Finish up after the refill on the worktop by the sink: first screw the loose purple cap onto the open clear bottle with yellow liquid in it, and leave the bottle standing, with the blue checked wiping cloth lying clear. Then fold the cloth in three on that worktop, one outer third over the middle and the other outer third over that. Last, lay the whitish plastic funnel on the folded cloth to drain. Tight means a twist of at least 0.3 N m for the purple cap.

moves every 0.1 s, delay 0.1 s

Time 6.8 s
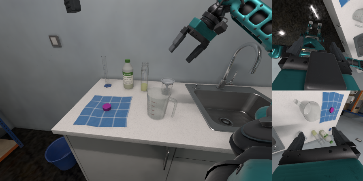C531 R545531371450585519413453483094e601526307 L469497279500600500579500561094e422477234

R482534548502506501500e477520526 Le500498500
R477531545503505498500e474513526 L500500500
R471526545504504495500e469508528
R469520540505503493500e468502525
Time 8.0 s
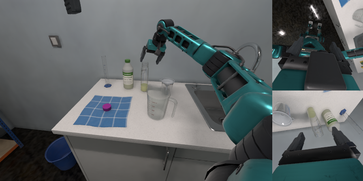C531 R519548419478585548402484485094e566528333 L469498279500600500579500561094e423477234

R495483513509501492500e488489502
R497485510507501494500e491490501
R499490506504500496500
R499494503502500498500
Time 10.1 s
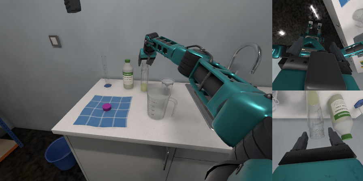C531 R514560438491579561401500485070e547528337 L469497279500600500579500561094e423477234

R500500500500501500460
R500500500500500500460
R499499500500499500460
R500500500500500500460
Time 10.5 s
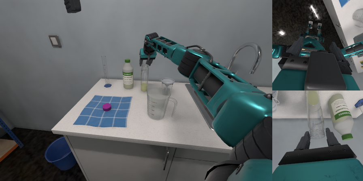C531 R514560438491579561401500485050e547528337 L469497279500600500579500561094e423477234

R501500500500500500490
R500500500500500500490
R500500500500500500490
R500500500
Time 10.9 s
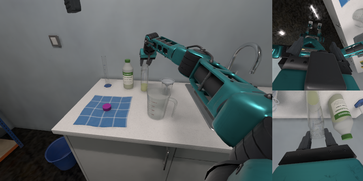C531 R514560438491579561401500485045e547528337 L469497279500600500579500561094e423477234

hold
hold
hold
hold
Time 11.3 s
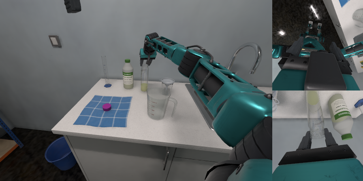C531 R514560438491579561401500485045e547529337 L469497279500600500579500561094e423477234

R498488494500499500500 L502511507505504500500e496499495
R494479487500497500500 L504523515511509501500e490501493
R489482474500493500500 L505528517514511501500e486505497
R485493463500489500500 L506529519514512500500e484509500
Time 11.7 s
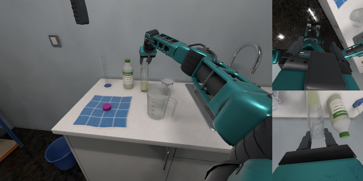C531 R513555435490579561401500483045e550527337 L470502282500600508583496556094e421477232

R484499458500488500500 L506529520515512500500
R483500457500488501500 L506529520515512501500e484516506
R483500456500488500500 L506528519515512501500e484518508
R483500457499488500500 L507528519514512500500e486516506
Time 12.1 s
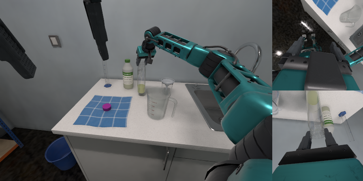C531 R506553418479578559406500467045e566529333 L473515291502596530592486537094e414482234

R483500457499488500500 L506529519514512500500
R483501456500488500500 L506529519515511501500
R483500456500488500500 L507528518515511501500
R484500456499488500500 L507527518515512501500
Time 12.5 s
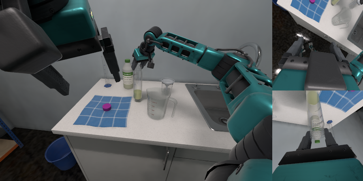C531 R499554399470578554413500451045e574530330 L476528300508587549597481517094e408489236

R486500456499488500500 L507527519515512500500
R488500456500487500500 L507528518514512500500
R492500454500486500500 L507528518514512501500
R496500453499484501500 L507527518515512501500
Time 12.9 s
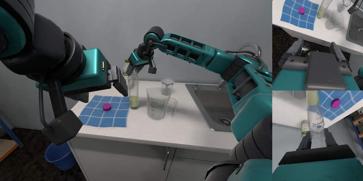C531 R493553380461579548423501436045e580531327 L479540308518574564598481495094e404497239

R500500454499484500500 L508527517515512500500
R501500454500484500500 L508527517514511500500e493529509
R501499455500484500500 L507527517514511501500e494532509
R502499458500485500500 L508527517515512501500e493539508
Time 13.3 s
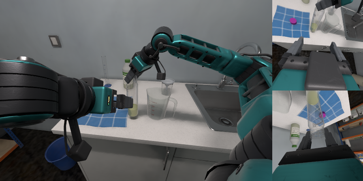C531 R492554360451579537440500420045e588531322 L483553316530559575595485473094e400509243

R501499463500488500500 L508527517515512501500
R499500466500491500500 L507526517515511501500
R498500470500492500500 L506524515513510500500
R498500474500493501500 L505520512511509500500
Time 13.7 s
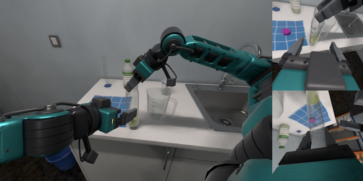C531 R493554343445579527456500410045e593532317 L486564323544542579589495454094e398528246

R499499485500496501500 L502512506507505501500
L500504502
hold
hold
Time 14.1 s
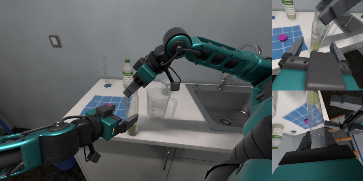C531 R492554336443578524462500408045e594532316 L488570326550534579584501446094e397539246

R500500500 L506504509500500499486
L513508519
L516511525e520503518
L516511525e522503518
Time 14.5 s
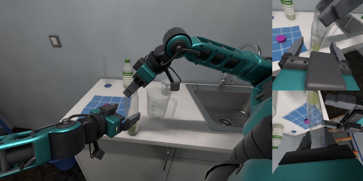C531 R492554336443578524462500408045e594532316 L491572330551534579584500446091e401541249

L514509522e519506514
L511507518
L506505511
hold
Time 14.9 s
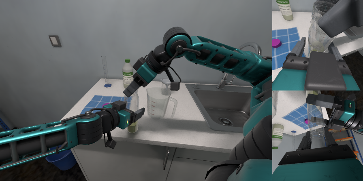C531 R492553336443578524462500408045e594532316 L497576340551534579584500446080e409542256

hold
L500499499500500500460
L500499500500500501460
L500500500500500501460
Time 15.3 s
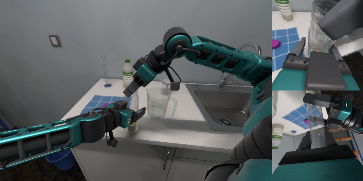C531 R492553336443578524462500408045e594532316 L497576341551534579584500446079e410543256

L500500500500500500460
L500500500500500499460
L500500500500500500490
L499500500500500500490
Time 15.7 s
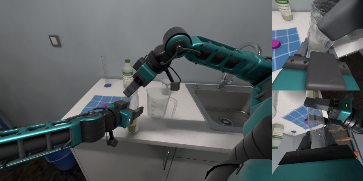C531 R492553336443579524462500408045e594531316 L497576341550534579584500446059e410542256

L500500500500500500490
hold
L500500500
hold
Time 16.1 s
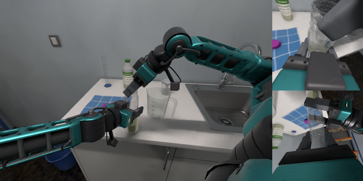C531 R492553336443578524462500408045e594532316 L497576341550534579584501446059e410542256

hold
hold
R500500500500500500525
hold
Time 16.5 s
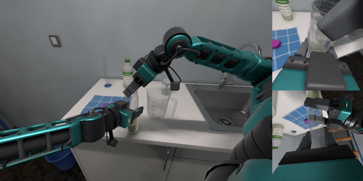C531 R492553336443578524462500408045e594532316 L497576341550534579584501446059e410542256

hold
hold
hold
hold
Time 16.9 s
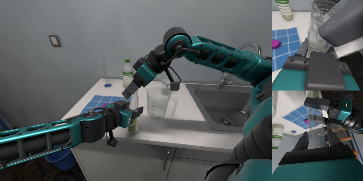C531 R492553336443578524462500408067e594532316 L497576341550534579584500446059e410542256

R502493499
R504481498
R502477501499502499506
R495483507497506497500e485491513
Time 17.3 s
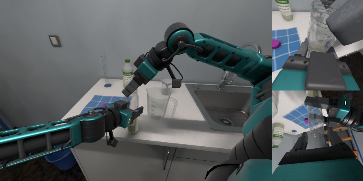C531 R493549335443578524462500408070e594531316 L497576341550534579584500446059e410542256

R488492514495511496500e477490519
R484499519494514495500
R482503520494515494500 L495500494
R481504521494516494500 L486499485
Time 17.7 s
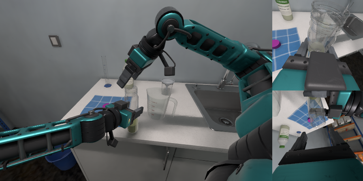C531 R489545341451583526448496414076e584528324 L497577341550534579584500446059e410543256

R480504520494516494500 L478499477
R480505520494516494500 L475500473
R482506519494515494500 L475500473
R484508518494515494500 L475500473e475499474
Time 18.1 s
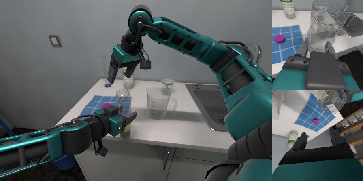C531 R480547350466590528429494430076e568524332 L489576332550534579585501447059e401544249

R484510518494515495500 L475500472e476496473
R484512518494515495500 L475500472
R483518518494515495500 L477500474
R481525520493515496500 L480500477
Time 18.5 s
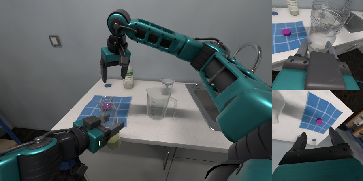C531 R473551358480595524414495448076e554523336 L478576320550534580585500447059e390543237

R480533521492515497500 L486500484
R481538521492515498500 L494500494
R482541520493515497500
R483543520493515497500
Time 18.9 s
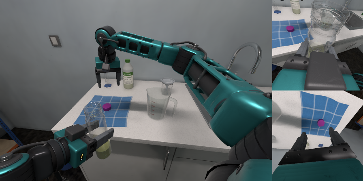C531 R465565367490598516405495470076e539526337 L471576313550534579584500446059e385543228

R483543519492515497500
R483541519492515498500
R484536517494513498500
R488529513496510498500
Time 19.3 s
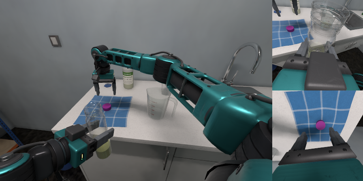C531 R457584376498600505400498494076e522533335 L472576313550534579584500446059e385543228

R492518508497506499500
hold
R499501501
hold
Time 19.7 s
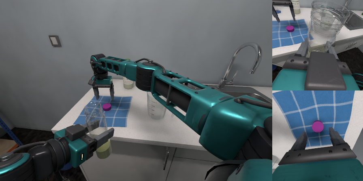C531 R454592379500600499400500504076e509537331 L472576313550534579584500446059e385543228

hold
R500514502
R500527504
R499531503500499500500
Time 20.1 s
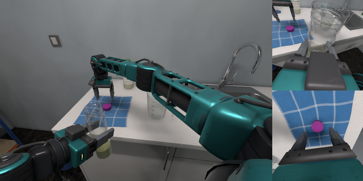C531 R454594380500600500400500504076e509538331 L472576313550534579584500446059e385543228

R499528502
R499525501
R500521501
R500513500
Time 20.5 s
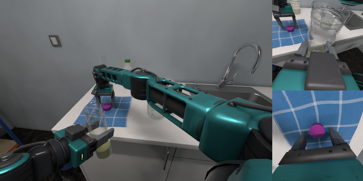C531 R454607381500600500400500503076e504544327 L471576313550534579584500446059e385543228

hold
hold
R500499500500499500460
R500500500500499500460
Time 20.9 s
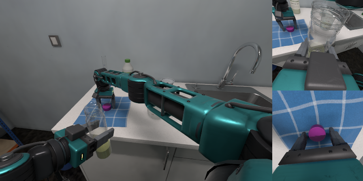C531 R454610381500600500400500503076e502545326 L472576313550534579584500446059e385543228

R500500500500500500460
R500500500500500500460
R500500500500500500460
R499500500500500500460
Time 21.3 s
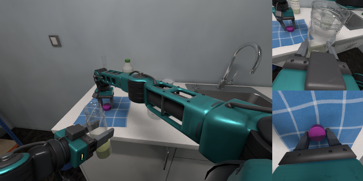C531 R454610381500600500400500502053e502545326 L472576313550534579584500446059e385543228

R500500500500500500490
R500500499500500500490
R501500500500500500490
R500500500500500500500
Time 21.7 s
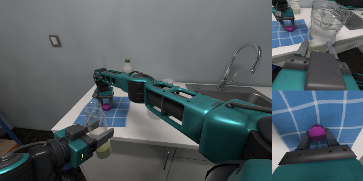C531 R454610381500600500400500502051e502545326 L472576313550534579584500446059e385543228

hold
hold
hold
R501486499500496500500
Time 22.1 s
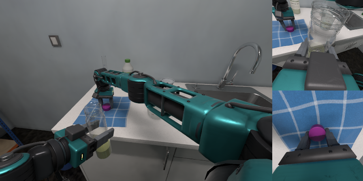C531 R454610381500600500400500502051e502545326 L472576313550534579584500446059e385543228

R502471498500491500500
R505459496500487500500
R506454492500484500500
R508452490500483500500
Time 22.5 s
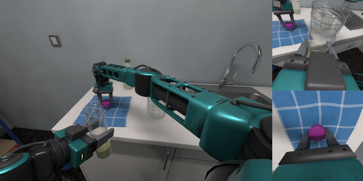C531 R454600380500600500400500490051e510540331 L471576313550534579584500446059e385543228

R510452489499484500500
R511452488499484500500
R512453486499483500500 L501500501
R515455483500482499500 L507500508
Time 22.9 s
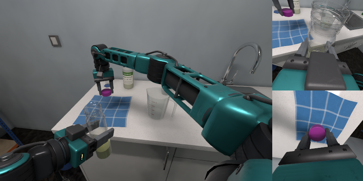C531 R459578375499600500406500466051e520531335 L471576313550534579584500446059e385543228

R517457480500483500500 L515500516
R520460477499483500500 L519500521
R523463475499483499500e528480501 L520500522e517498527
R525467472500483499500e530478499 L520499522
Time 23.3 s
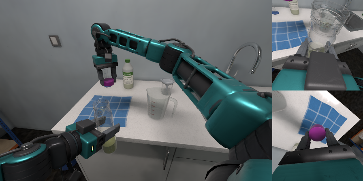C531 R466559366499600501419500442051e531523336 L477576319550534579584500446059e389544235

R526469470499483500500e533477496 L521499522
R528473469499483500500e532481495 L521499522
R529477467499483500500e533482493 L521499522
R530487465499483499500e533492494 L520499522
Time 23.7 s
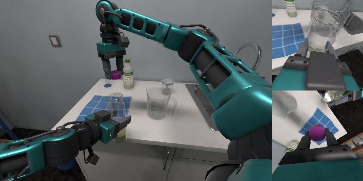C531 R477546354499600501436500423051e545514335 L486577329550534579584500446059e398543246

R530497465499484499500e532501495 L520500522
R526504471499486500500e527506496 L518500520
R520507477499489500500e522506496 L515499516
R511510486499494500500 L508499508
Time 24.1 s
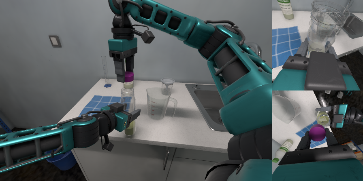C531 R490543339499600501457501410051e559513332 L495577339550534579584500446059e408543255

R504512494
R501508498 L499500500
R500503500
hold
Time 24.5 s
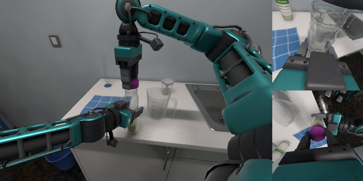C531 R493547335500600500462500408051e564515332 L497576341550534579584500446059e410542256

hold
hold
R500502499
R500505499
